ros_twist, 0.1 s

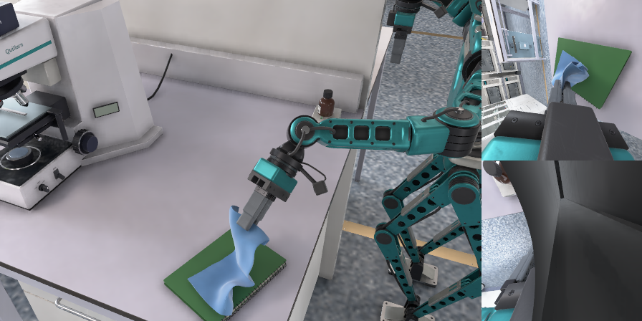R 278 55 209, 0 0 -100, 0 -100 0, 94. L 461 780 115, 29 69 -66, -25 -61 -75, 7. Camera 241 1327 716, 31 -73 -60, -92 -39 -1

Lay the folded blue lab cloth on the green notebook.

right_twist: {linear: {x: 0.000, y: 0.000, z: 0.000}, angular: {x: 0.00, y: 0.00, z: 0.00}}
right_gripper: {position: 0.094}
left_twist: {linear: {x: -0.020, y: -0.052, z: -0.074}, angular: {x: -0.48, y: 0.21, z: -0.01}}
left_gripper: {position: 0.004}
